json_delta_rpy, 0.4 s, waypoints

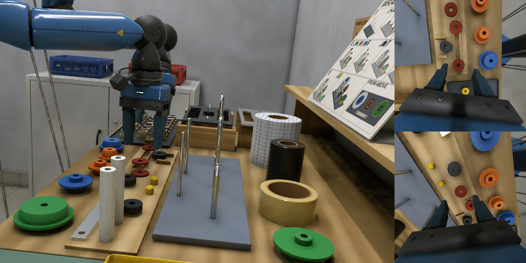R 374 -92 82, 0 0 -100, -97 24 0, 58. L 356 89 89, -4 -33 -94, -97 24 -4, 58. Base. Camera 525 -860 303, -5 97 -24, 99 7 8

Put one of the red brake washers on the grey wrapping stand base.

{"right": {"position": {"x": -2.7, "y": -1.6, "z": -40.7}, "rotation": {"roll": 0.1, "pitch": -0.2, "yaw": 13.7}}, "left": {"position": {"x": 3.2, "y": -7.5, "z": -42.7}, "rotation": {"roll": -2.3, "pitch": 2.7, "yaw": 13.6}}, "base": {"forward": -0.1, "left": -0.2, "turn_left": 0.0}}
